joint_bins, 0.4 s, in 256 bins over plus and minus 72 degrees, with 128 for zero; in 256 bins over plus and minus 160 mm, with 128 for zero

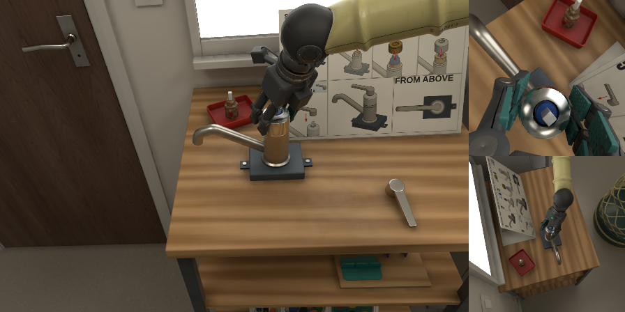R joints 125 27 58 98 100 57 52, 837 -36 976, 39 9 -91, 24 -97 1, 56. Torso joints 505. Camera 272 209 1450, 70 -19 -69, -33 -94 -7

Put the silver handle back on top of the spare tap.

128 128 128 128 128 128 128 173 128
